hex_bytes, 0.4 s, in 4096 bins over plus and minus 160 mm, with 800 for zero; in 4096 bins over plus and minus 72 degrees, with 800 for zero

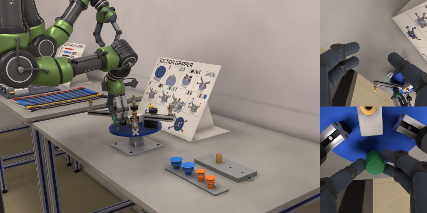R -168 368 1311, -1 100 -1, 56 0 -83, 19, tips 0 -18 145, 12 18 146, -12 18 146. L -230 144 1715, 0 100 0, 96 0 -28, 40, tips 0 29 146, 12 -28 147, -12 -28 147. Base. Camera 490, -1 25 97, 100 5 0

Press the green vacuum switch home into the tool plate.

7FE80484A800800800FC28008F576680073278C80073A78E800800800800800800AD3800800800800800800800800800800800800
